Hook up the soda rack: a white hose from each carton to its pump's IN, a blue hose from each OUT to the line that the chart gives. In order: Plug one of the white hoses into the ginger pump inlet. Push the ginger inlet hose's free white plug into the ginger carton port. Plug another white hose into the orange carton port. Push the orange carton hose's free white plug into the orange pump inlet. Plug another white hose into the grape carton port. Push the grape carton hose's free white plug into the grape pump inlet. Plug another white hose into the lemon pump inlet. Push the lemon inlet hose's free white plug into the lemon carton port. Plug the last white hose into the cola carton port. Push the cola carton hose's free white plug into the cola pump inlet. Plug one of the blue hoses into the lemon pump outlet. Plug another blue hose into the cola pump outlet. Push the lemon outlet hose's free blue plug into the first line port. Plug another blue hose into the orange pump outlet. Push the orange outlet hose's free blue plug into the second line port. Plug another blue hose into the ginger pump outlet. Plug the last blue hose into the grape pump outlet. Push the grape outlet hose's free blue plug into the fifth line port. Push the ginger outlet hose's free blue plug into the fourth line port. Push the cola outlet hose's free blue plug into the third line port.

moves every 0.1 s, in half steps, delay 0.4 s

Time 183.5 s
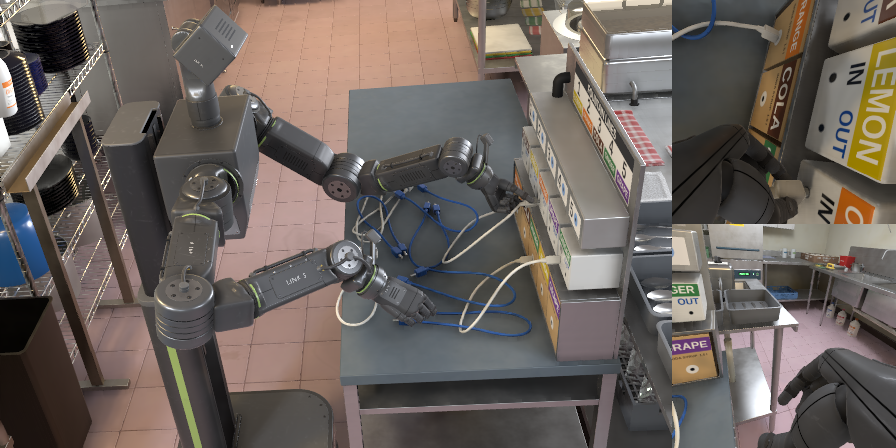C534 R519743536538582544576500435017t512518605i513560605m506537562r492534555l482533550e422698492 L588747628589517459499409459002t508469603i513447605m506463553r491464548l481465543e484741662

hold
L514494502e511486507
L518492502
hold
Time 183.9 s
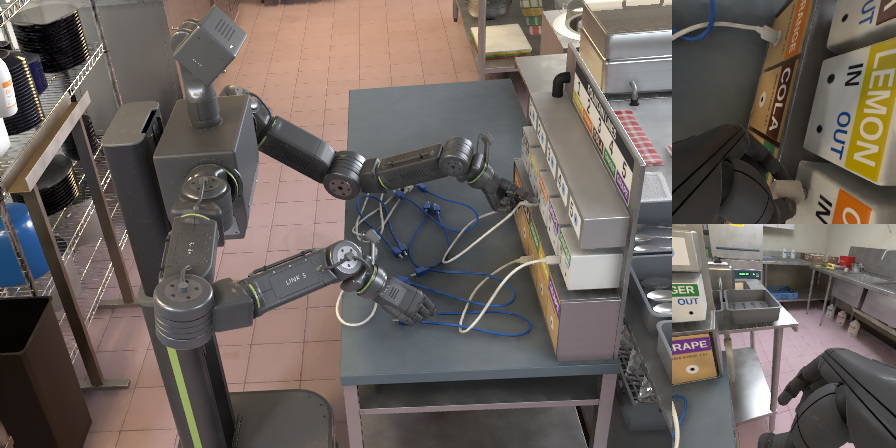C534 R519742536538582544576500435017t512518605i513560605m506537562r492534555l482533550e422698492 L588746628589517459499409459001t506469602i513447605m506463553r491464548l481465543e484741663

hold
hold
hold
hold
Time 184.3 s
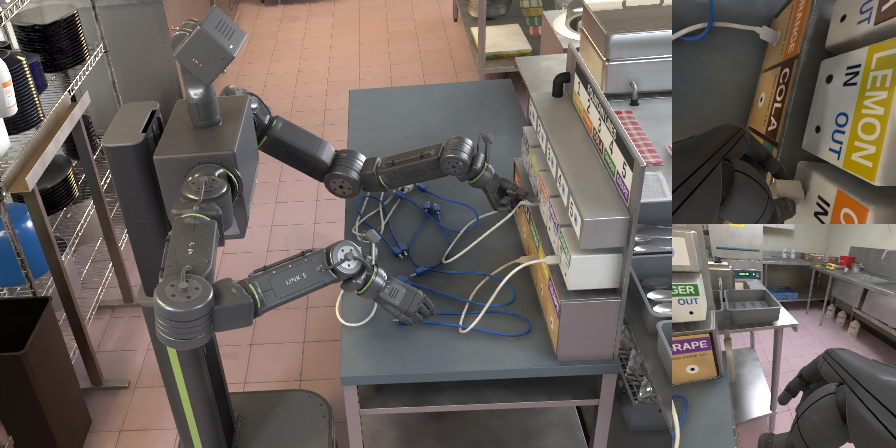C534 R519742536538582544576500435017t512518605i513560605m506537562r492534555l482533550e422698492 L589746629589517459499409459001t506469602i513447606m506463553r491464548l481465543e485740664

L502496502e503496508
L498500500
L492502501e500504518
L490502501
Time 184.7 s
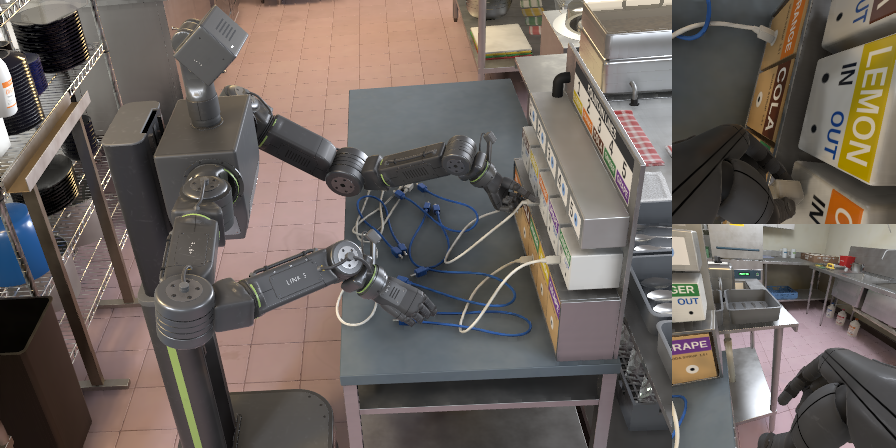C534 R519743536538582544576500435017t512518605i513560605m506537562r492534555l482533550e422698492 L590746629589518459499409459001t506469602i513447606m506463553r491464548l481465543e486739664

L490502501
hold
hold
hold
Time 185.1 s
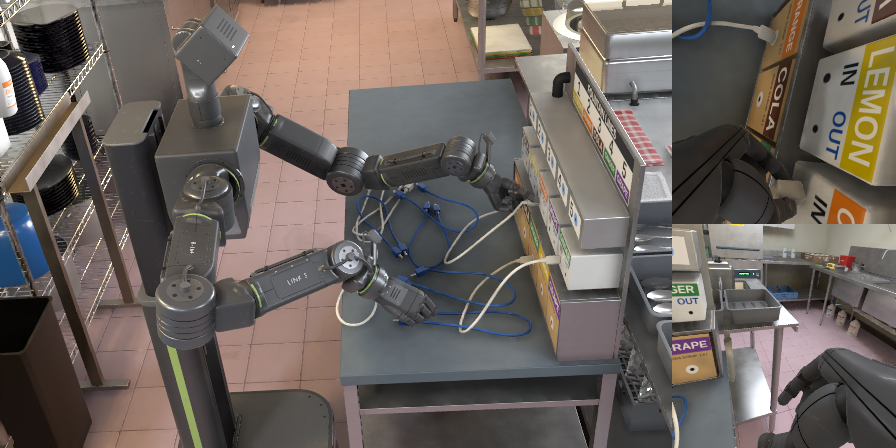C534 R519743536538582544576500435017t512518605i513560605m506537562r492534555l482533550e422698492 L589746628589517459498409459002t507469603i513447605m506463553r491464548l481465543e486740665

L496498502
hold
hold
hold
